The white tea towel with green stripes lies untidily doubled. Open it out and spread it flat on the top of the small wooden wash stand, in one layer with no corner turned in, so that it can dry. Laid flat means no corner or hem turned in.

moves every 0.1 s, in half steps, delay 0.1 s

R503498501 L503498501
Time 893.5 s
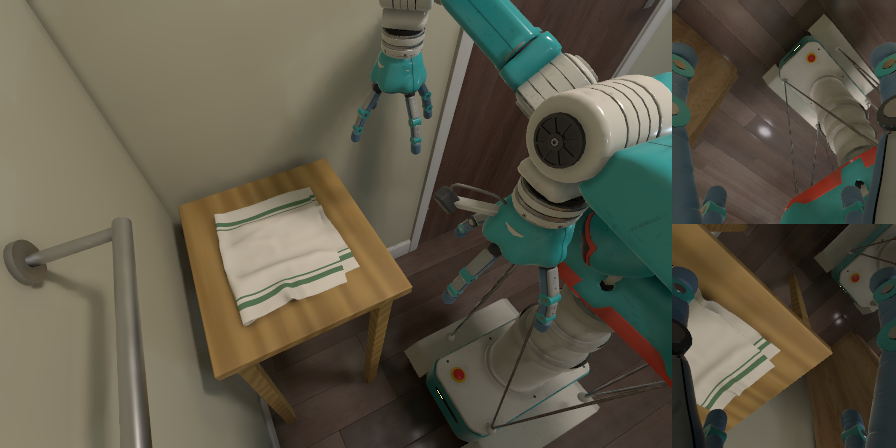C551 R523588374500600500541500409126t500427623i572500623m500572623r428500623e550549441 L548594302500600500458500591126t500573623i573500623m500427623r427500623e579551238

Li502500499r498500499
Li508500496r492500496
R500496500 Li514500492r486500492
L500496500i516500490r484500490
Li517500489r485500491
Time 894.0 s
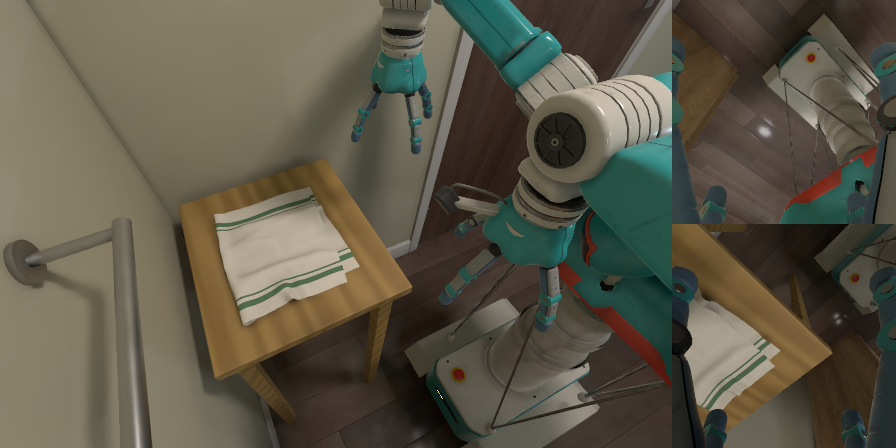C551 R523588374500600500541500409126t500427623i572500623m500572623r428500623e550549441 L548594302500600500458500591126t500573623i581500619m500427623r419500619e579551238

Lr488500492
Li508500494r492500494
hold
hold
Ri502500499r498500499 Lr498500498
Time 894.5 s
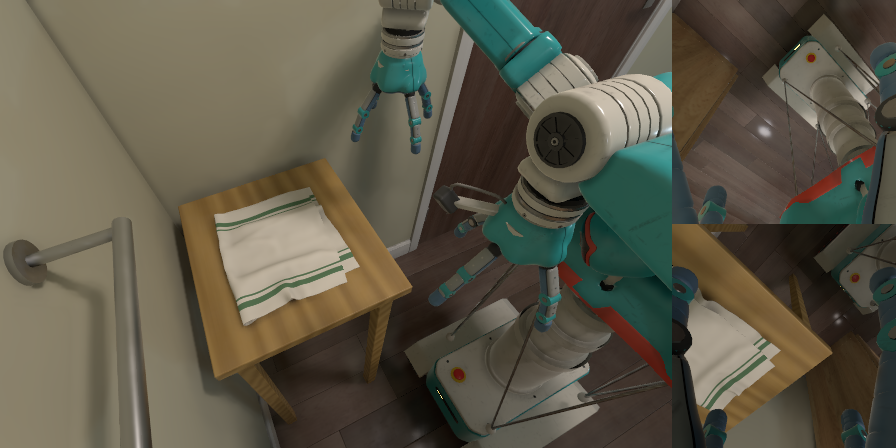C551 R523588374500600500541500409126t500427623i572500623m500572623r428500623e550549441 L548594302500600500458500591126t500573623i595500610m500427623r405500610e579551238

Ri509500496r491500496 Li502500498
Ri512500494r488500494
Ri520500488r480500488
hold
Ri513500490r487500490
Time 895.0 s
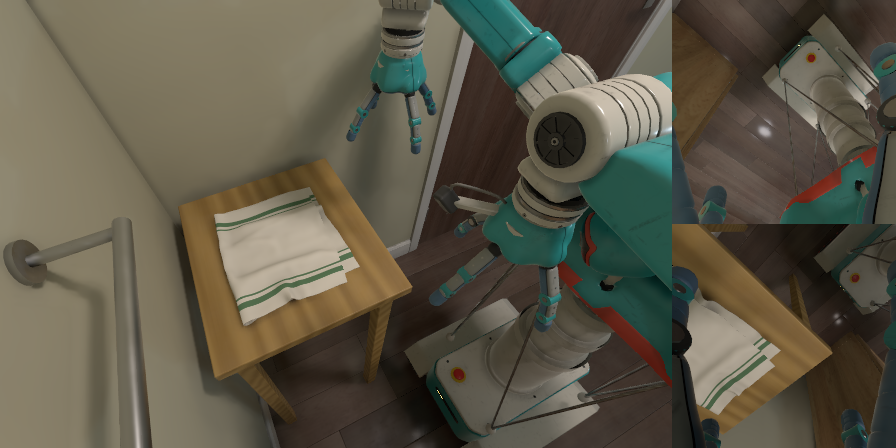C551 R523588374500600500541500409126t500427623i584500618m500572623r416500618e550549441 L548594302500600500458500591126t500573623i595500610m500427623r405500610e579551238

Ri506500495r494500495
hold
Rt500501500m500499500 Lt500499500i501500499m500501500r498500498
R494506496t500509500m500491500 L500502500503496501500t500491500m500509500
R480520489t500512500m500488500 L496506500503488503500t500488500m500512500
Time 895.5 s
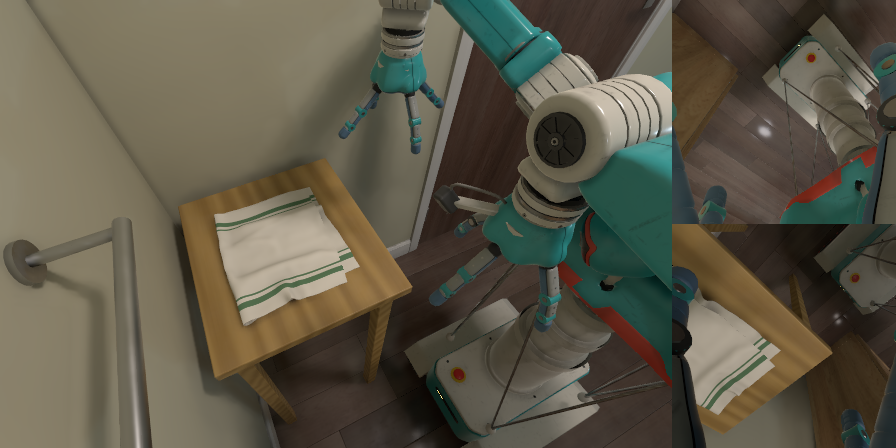C551 R523588374500600500541500409126t500428623i596500609m500572623r404500609e550549441 L548594302500600500458500591126t500572623i595500610m500427623r405500610e579551238

R466532482t500511500m500489500 L491510500505482502500t500489500i502500498m500511500
R459536481t500509499m500490499 L491512500508480503500t500491500m500511500
R457538477t500507500m500490500 L490514498510478502500t500493500m500511500
R454542475t500505500m500489500 L490514498510476502500m500511500
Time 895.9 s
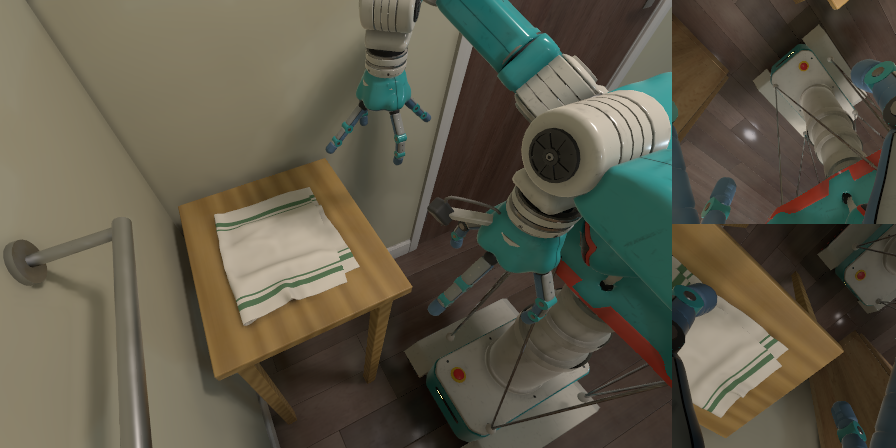C551 R516594371500600500541500409105t500441623i596500609m500559624r404500609e546548437 L546596302498600504448496585106t500559624i594500611m500440623r405500610e579552236

R449546474t500505500m500488500 L488516499510474502500t500495500m500511500
R449546474t500506500m500489500 L487516499510472502500t500494500m500511500
R449548474t500507500m500489500e468500462 L487518499512472501500t500493500m500511500
R448548473t500508500m500488500 L488518499513470501500t500492500m500512500r498500498
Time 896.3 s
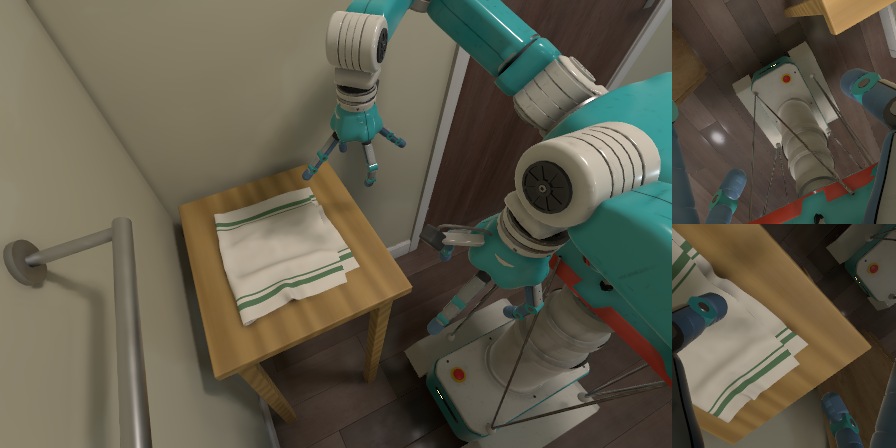C551 R505605365500600500541500409085t500447623i596500609m500546623r404500609e538549430 L543600301495599511433489573086t500553624i594500611m500453624r405500610e579555233

R449548474t500508500m500488500 L488518497513470501500t500492500m500512500
R450550476t500508500m500488500 L486518498513470501500t500492500m500512500
R453548477500502500500t500510500m500494500 L487520499513470499500t500491500m500506500
R457548477t500512500m500494500 L486520498514470498500t500488500m500506500
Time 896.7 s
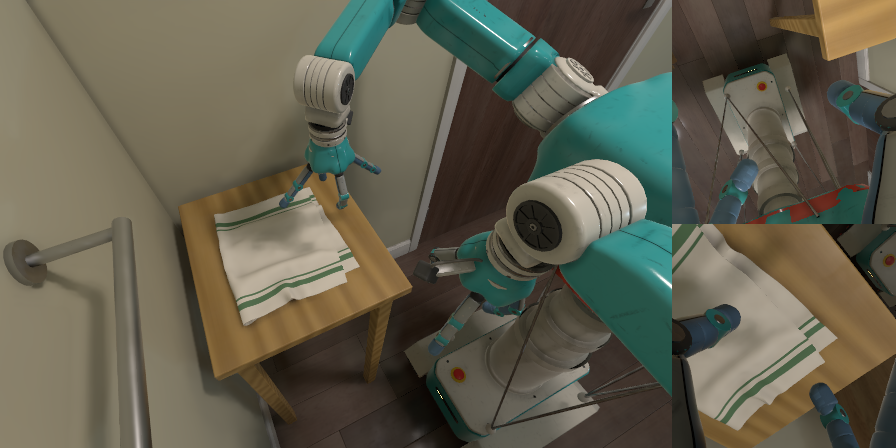C551 R494616360500600500541500409063t500457623i596500609m500534624r404500609e531550421 L540605301492598519418482555063t500543624i594500611m500466624r406500610e580558229

R462546479t500512500 L486520498514470498500t500487500
R467544484t500503499m500492498 L487518499514470498500t500496499i502500498m500509498r498500498
R471542489t500512496i498500502m500480492r502500502e482516473 L485518500515470495500t500488495i499500500m500521491r501500500
R475542489t500504499i500500499m500495498r500500499e485514476 L486518498515470495500t500498500i503500497m500500499r497500497
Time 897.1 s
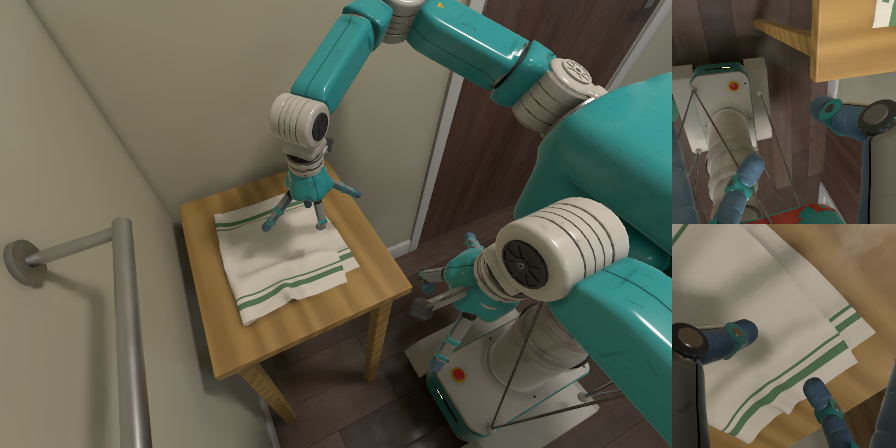C551 R485627355501600500541500409045t500469623i596500609m500528623r404500609e524555413 L536610301488595527408479532045t500530624i594500611m500472623r406500610e580562225

R478544490t500512497i498500502m500488495r502500502 L488520497515472495500i502500498m500495502r498500498
R481544491t500498502i501500499m500511504r499500499 L488518499514474496500i504500496m500489504r496500496
R483540492i503500497r497500497 L487516499514474496500i502500498r498500498
R489532494i503500497r497500497 L489516500514476496500
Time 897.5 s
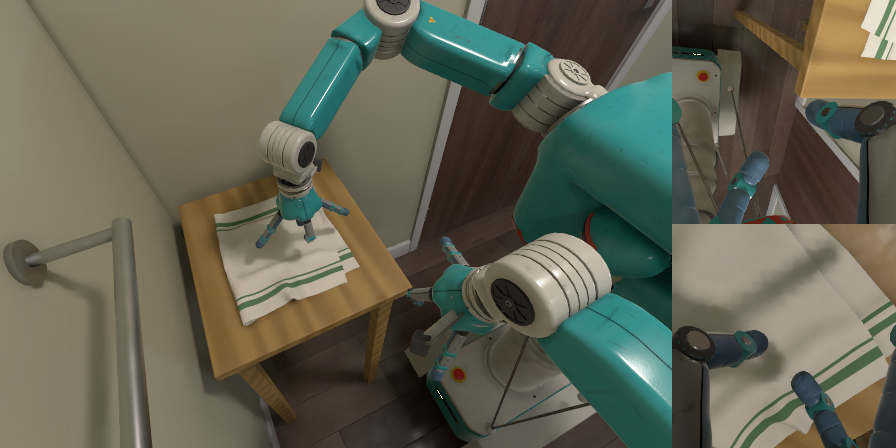C551 R479637353501600500541500409025t500478621i594500611m500516619r406500611e521560408 L533614300485592535402480509040t500528623i593500612m500475623r407500612e580567222

R492526497 L489516500513478494500
R497520499i503500497r497500497 L489512500513480494500i505500496r496500496
R497516499i502500498r498500498 L491512500511480495500
R499514498 L493510499511482495500
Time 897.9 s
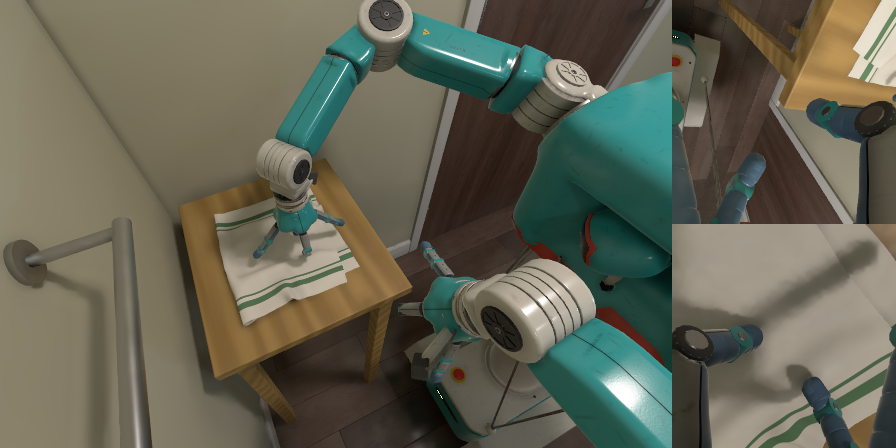C551 R477644352501600500541500409041t500473623i594500611m500527623r406500611e519563405 L530618300482589541402484491042t500528624i592500613m500473623r408500612e581571220

R500512500 L493508499509486496500
R501508502 L493508499507488497500
R501504502 L497504499505492498500
Ri502500498r498500498 L500500500
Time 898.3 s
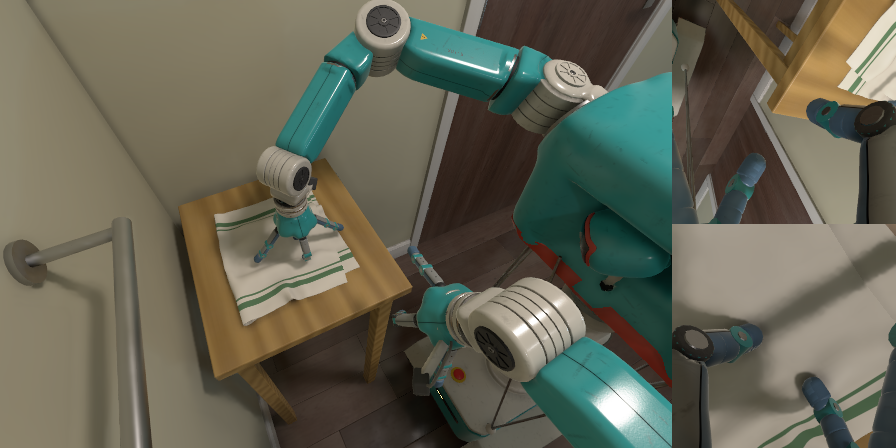C551 R477647351501600500541500409041t500473623i594500611m500527623r407500611e518565405 L528621300480587545403489478042t500528624i596500609m500473623r408500612e581574218

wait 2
Ri502500498r498500498
R502496499
hold
R502494499i502500498r498500498 L503496501
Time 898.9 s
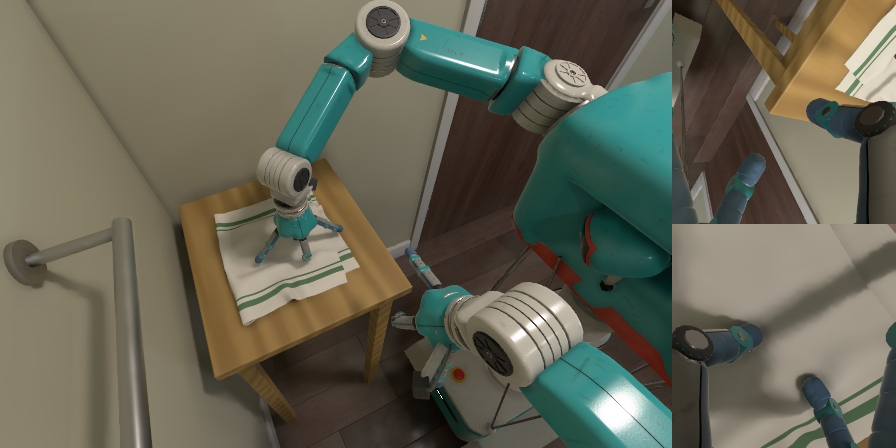C551 R477647351500600500541500409041t500473623i592500612m500527623r408500612e518565404 L528621300480587546403490477042t500528624i596500609m500473623r408500612e581574218

R503492501i504500496
R503494501r498500498 L503494501
L503496501
hold
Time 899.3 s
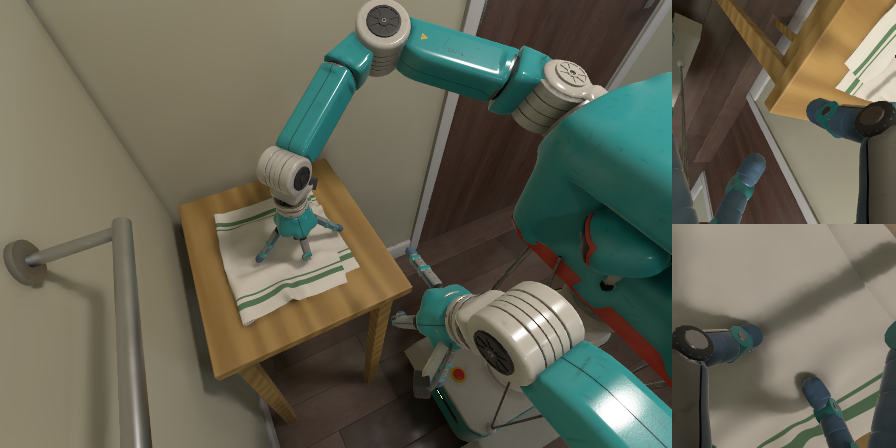C551 R477647351500600500541500409041t500473623i592500612m500527623r409500613e518565405 L528621300480587546403490477042t500528624i596500609m500473623r408500612e581574218

hold
R503506501
R503512501
hold
R501504502
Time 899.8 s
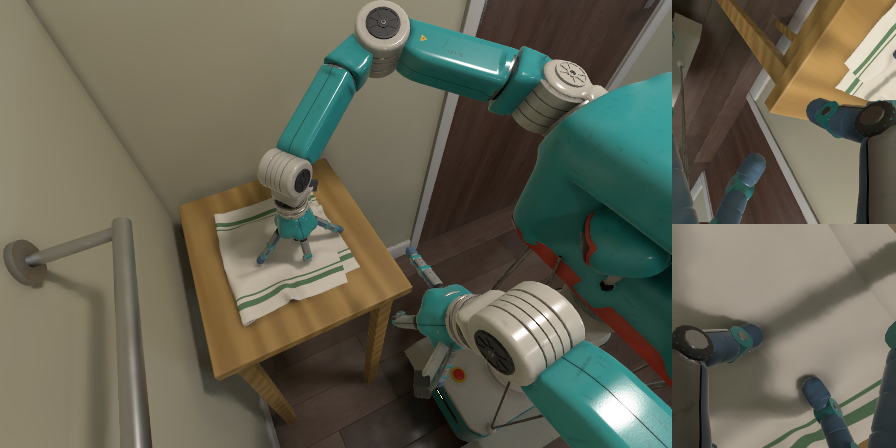C551 R477648351500600500541500409041t500472623i592500612m500527623r410500614e518566404 L528621300480587546403489477042t500528624i596500609m500473623r408500612e581574218

hold
hold
R514504496m500501501e501494497 L500500500500498500500
R526504490e502492499 L498502501
R537504486t500499500m500502501e503492501 L498502501
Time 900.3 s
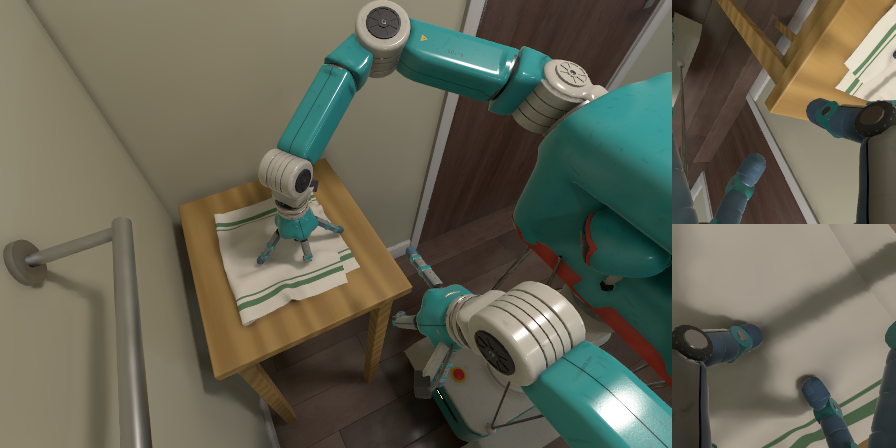C551 R478648351500600500541500409041t500472623i592500612m500526623r410500614e518565404 L528621300479587546403490476042t500528624i596500609m500473623r408500612e581574218

R542504486m500503501e503492501 L498502501501498497500
R545504484m500504501 L497504499
R547504483t500500501 L497504499
R544504485m500505502 L497506499500498500500
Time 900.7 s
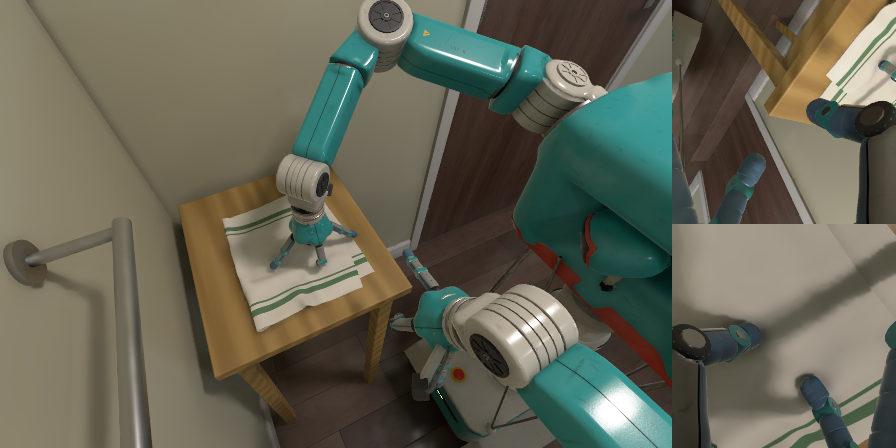C551 R486648348500600500541500409041t500471623i592500612m500525622r410500614e519563404 L527622300480587546404491475042t500528624i596500609m500473623r408500612e581575218

R540504487t500501501m500505502 L498506501500496500500
R530504489m500505502 L495506504502496499500
R521504493 L492508508501496497500
R514500496 L490510513501496497500
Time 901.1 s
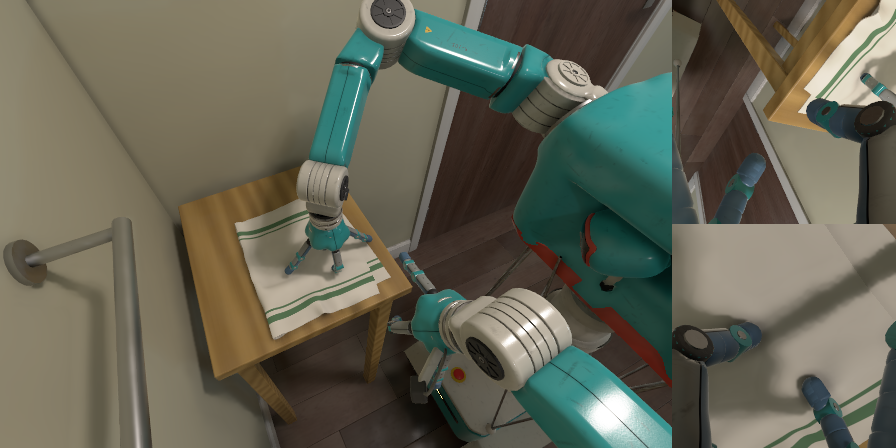C551 R493648345500600500541500409042t500472624i592500612m500527623r410500614e519561404 L526624300479586546404491473042t500528624i596500609m500473623r408500612e581576219

R506494499m500505501 L487510519501496497500
R504480505 L485512524501494497500
R502466510 L483514530501494497500
R502456514t500500499m500499499 L482514532501494497500
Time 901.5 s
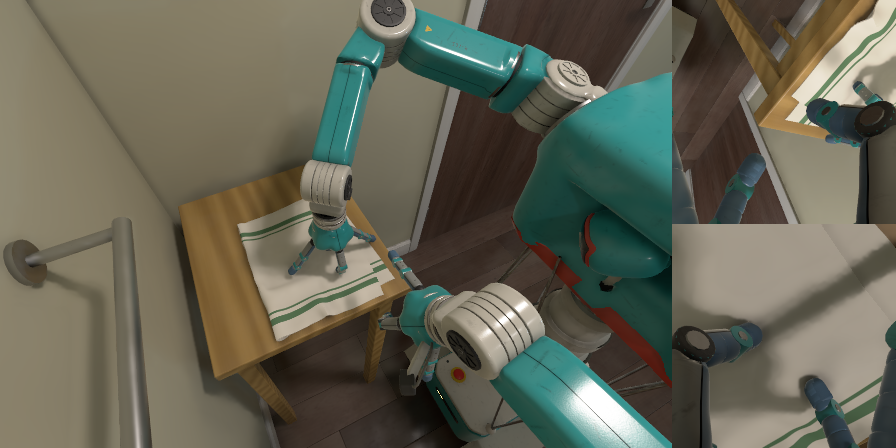C551 R494646344501600500541500409045t500472624i592500612m500531624r410500614e519561405 L523627304480587546405494470042t500528624i596500609m500473623r408500612e578578223

R503454521m500497499e515478524 L479514536501494497500
R508458527e519474529 L479514536501494497500
R513464534 L479514536501494497500
R519468542m500498500 L479514536502494499500
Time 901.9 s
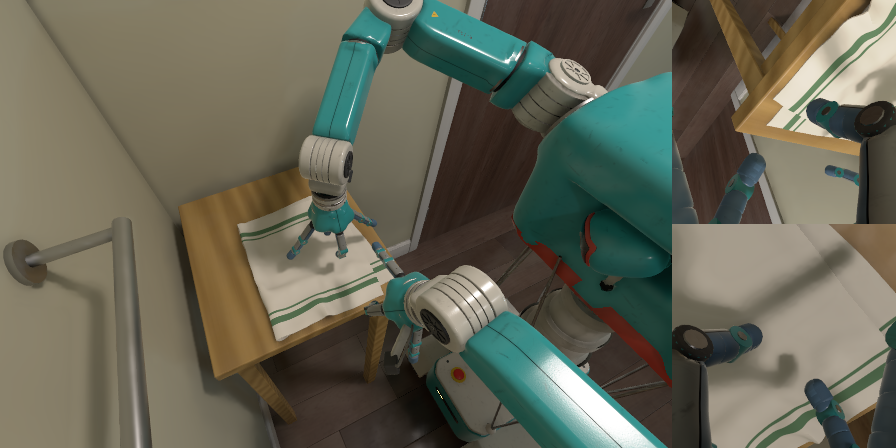C551 R495637349500600500541500409044t500472623i592500612m500529623r410500614e523556410 L519631311480587546406497466042t500528624i596500609m500473623r408500612e575580231

R523470547m500499500 L480514535502494499500
R526474550 L483512531501494497500
R526476550 L484510529501494497500
R523478542 L486508524
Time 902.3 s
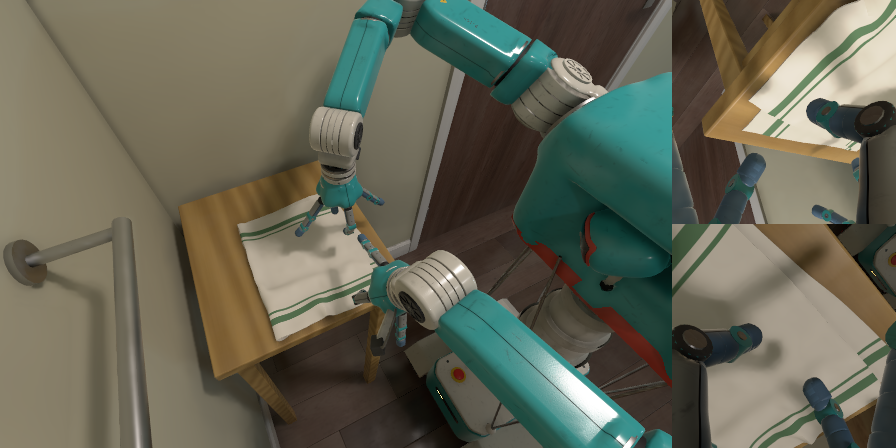C551 R499632358500600500541500409042t500472623i592500612m500528623r410500614e529554421 L514634319480587546408499461042t500528624i596500609m500473623r408500612e572583240

R519482533500500500500 L490506517500498500500
R512490517 L495502509500498500500
L499498503
hold
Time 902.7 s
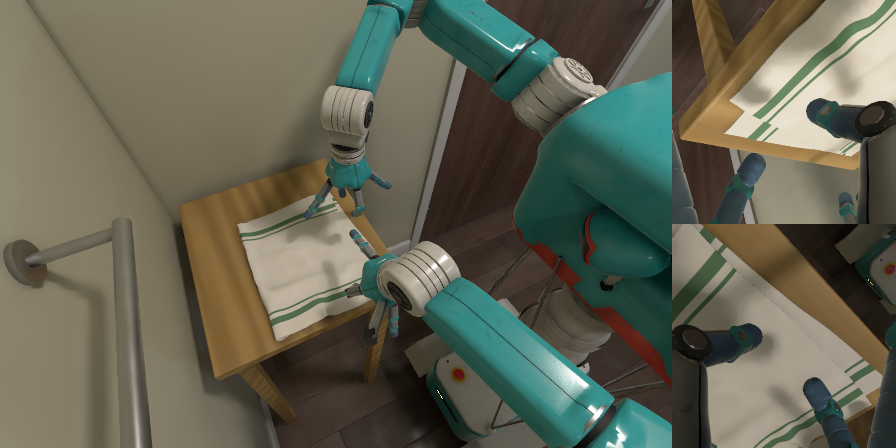C551 R503629365500600500541500409042t500472623i592500612m500528623r410500614e534554428 L512636322480587545409500459042t500528624i596500609m500473623r408500612e571584245

hold
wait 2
R501498502
R502498504
hold
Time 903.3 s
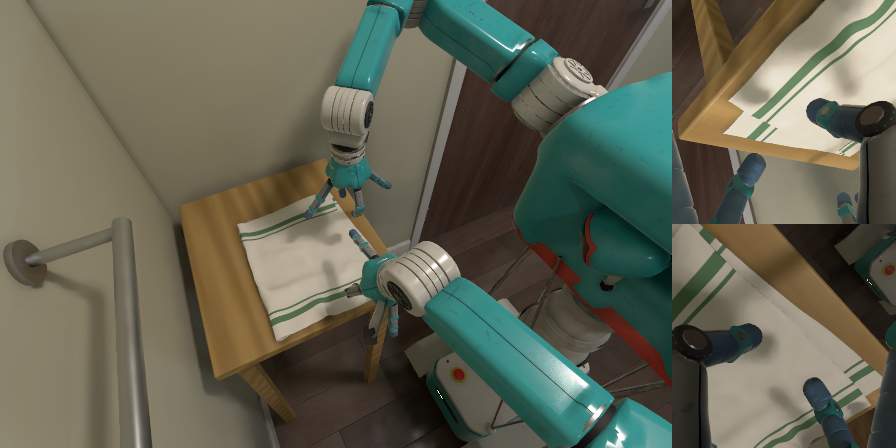C551 R503629365500600500541500409042t500472623i592500612m500528623r410500614e534554428 L512636322480587545409500459042t500528624i596500609m500473623r408500612e571584245

hold
hold
L497516497
L493536494
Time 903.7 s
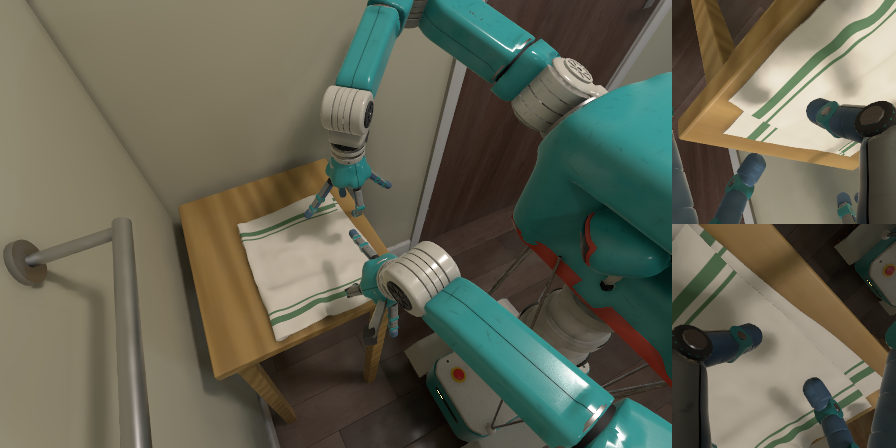C551 R503629366500600500541500409042t500472623i592500612m500528623r410500614e534554428 L511636322480587546409500459042t500528624i596500609m500473623r408500612e571584245

L493544494
L493538494
L497530497
L500522500
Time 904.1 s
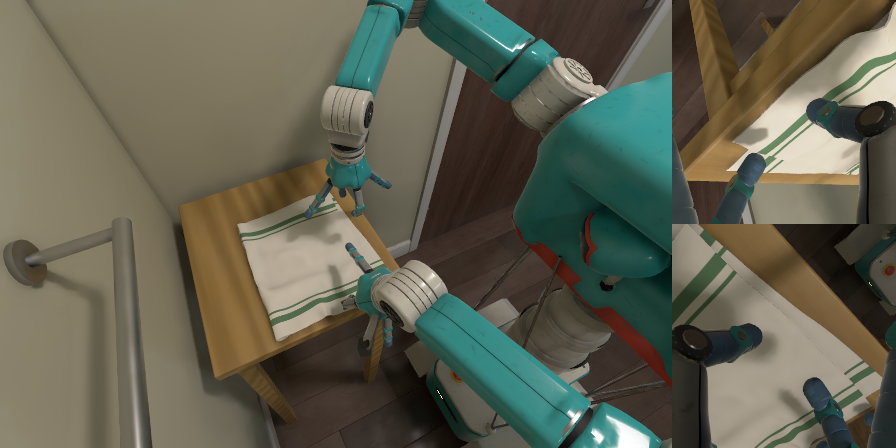C551 R503629366500600500541500409042t500472623i592500612m500528623r410500614e534554428 L510646321480587545409500459042t500528624i596500609m500473623r408500612e571589246

L503516501
L503510501
hold
L500504500t500499500
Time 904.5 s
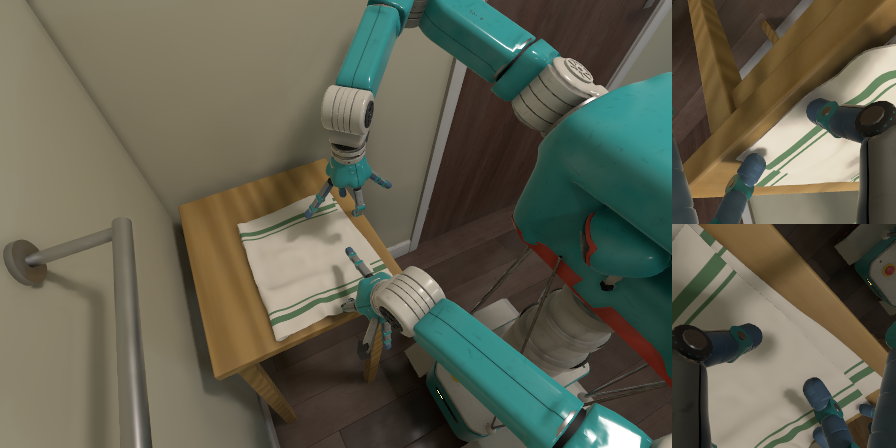C551 R503629366500600500541500409042t500472623i592500612m500528623r410500614e534554428 L510649321479587546409500459042t500529623i596500609m500473623r408500612e571591247

hold
Lm500499501
Lt500495500m500503501
L503502501m500504501
Lt500494500m500505500
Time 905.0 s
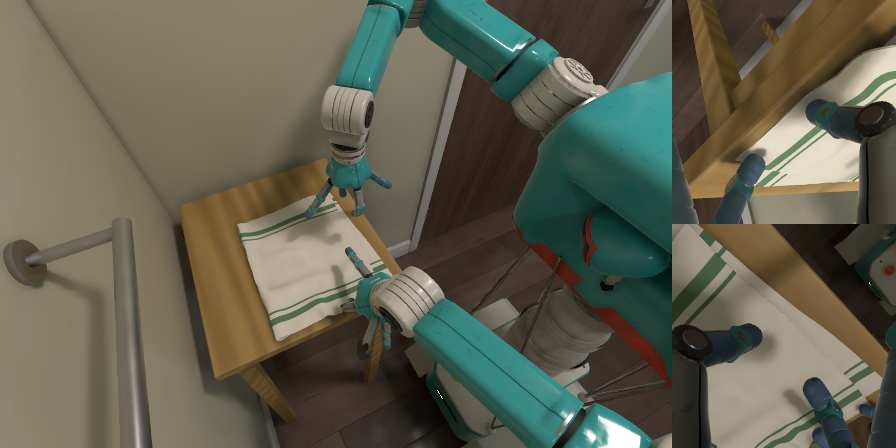C551 R503629366500600500541500409042t500472623i592500612m500528623r410500614e534554428 L510649321479587546409500459042t500527623i596500609m500472623r408500612e571591247

L500500500t500494500m500505500
Lt500494500m500506500
Lt500494500
Lt500494500m500505500
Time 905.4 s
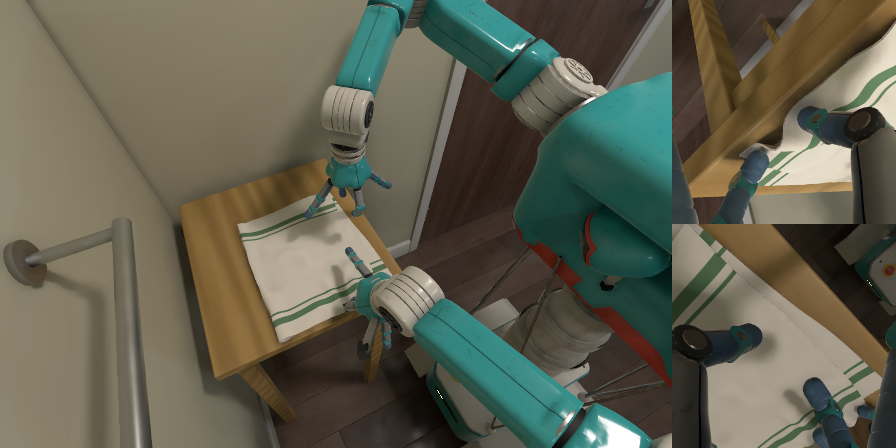C551 R503629366500600500541500409042t500472623i592500612m500528623r410500614e534554428 L510649321480587546409500459030t500520623i596500609m500477623r408500612e571591247

Lt500494500m500506500
Lt500494500
Lt500494500m500506500
Lt500494500m500506500
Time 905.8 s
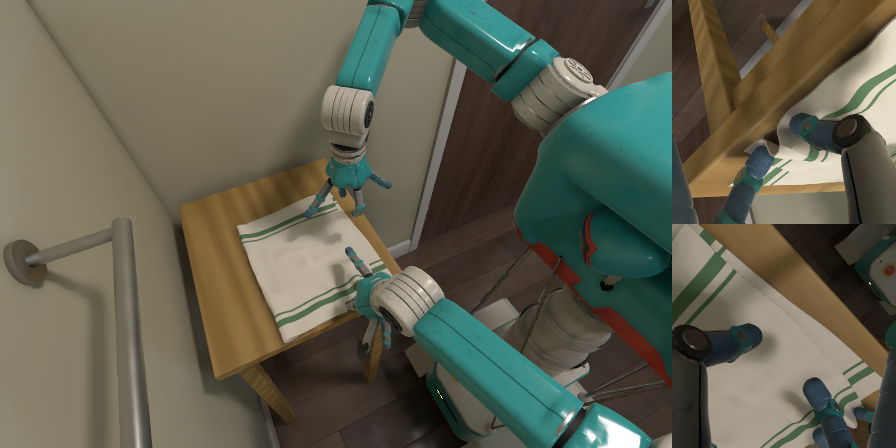C551 R503629366500600500541500409042t500472623i592500612m500528623r410500614e534554428 L510648321480587546409500459018t500513624i596500609m500482623r408500612e571591247

Lt500494500m500506500
Lt500494500m500506500
Lt500494499m500506499
Lt500494499m500506499
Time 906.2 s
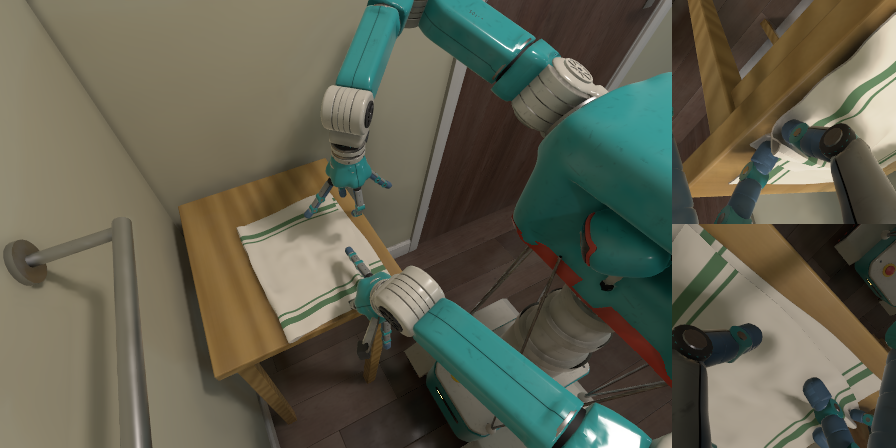C551 R503629366500600500541500409042t500472623i592500612m500528623r410500614e534554428 L510648321480587546409500459006t500507624i596500609m500488624r408500612e571591247

Lt500494499m500506499
Lt500495499
Lt500493496m500510495
Lt500481487i498500502m500526482r498500499
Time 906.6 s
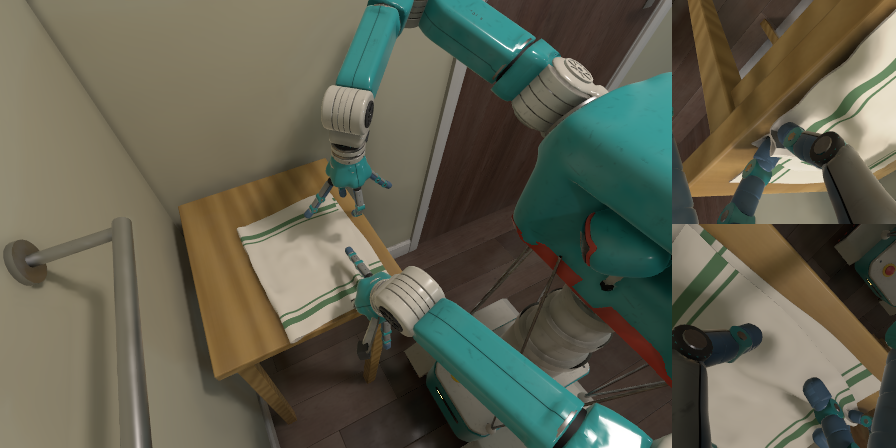C551 R503629366500600500541500409042t500472623i592500612m500528623r410500614e534554428 L510648321479587546409500459001t500504625i596500609m500489625r408500612e571591247

Lt500472478i495500504m500537468r501500501
Lt500470474i493500506m500539463r504500503
Lt500470475m500539464r506500504
Li495500504r506500504
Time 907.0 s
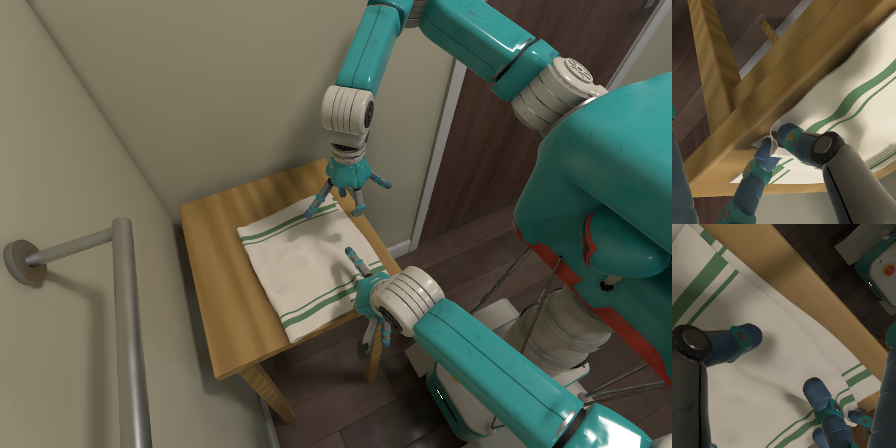C551 R503629366500600500541500409042t500472623i592500612m500528623r410500614e534554428 L510648321479587546409500459000t500503624i591500613m500490624r409500613e571591247

Li495500504r506500504
R502498499 L502488499500500500500r506500504
R503500497 L499474498501500502500r506500503
R504502494 L497460497502498504500t500472477i498500501m500537467r505500503
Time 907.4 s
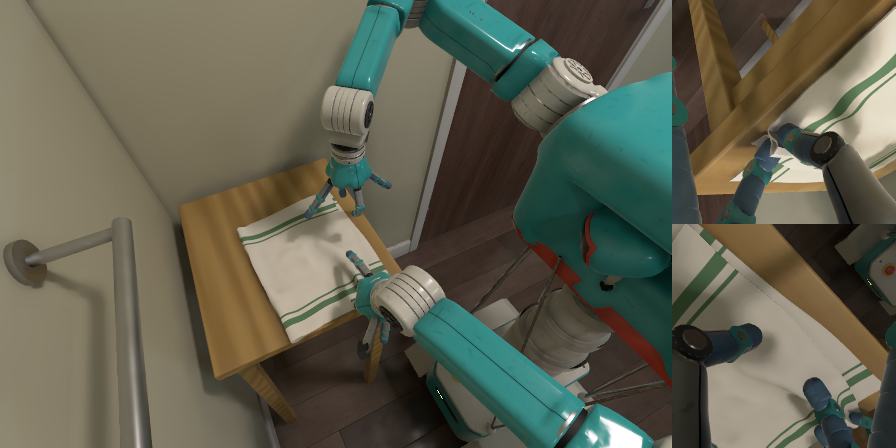C551 R503629365500600500541500409042t500472623i592500612m500528623r410500614e534554428 L509647321479587546409500459000t500503624i586500617m500490624r416500618e571591246

R506502495 L497454497502498505500t500477483i498500501m500531477r505500503
R506502495 L495454494502500505500t500483489i498500502m500523485r506500503
R506502493 L493458494502500505500t500484490i496500502m500522487r504500502
R507502490 L490464493502498505500i497500502m500522486r501500500
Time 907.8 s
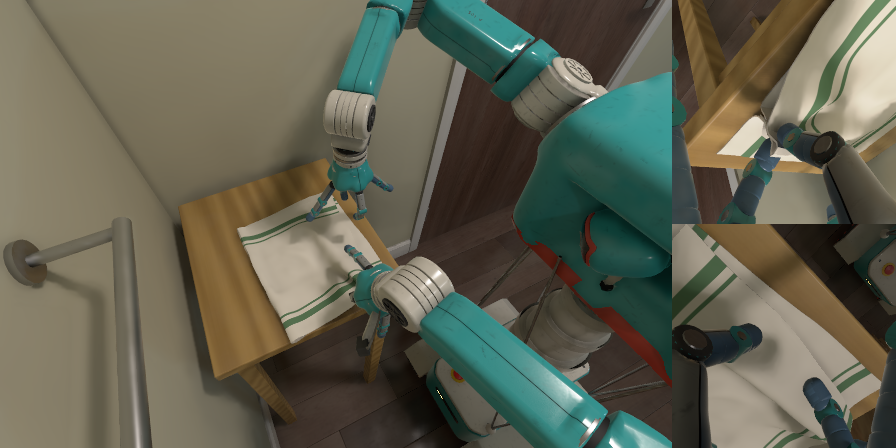C551 R504630364500600500541500409042t500472623i592500612m500528623r410500614e533554427 L508638320476585547409497459000t500504624i584500618m500490624r423500621e571586244

R508502492 L488470492502498505500i500500499r501500500
R508504492 L484472489501500506500
R507504490 L482472488501500506500
R509504485 L478474486501498508500r501500500
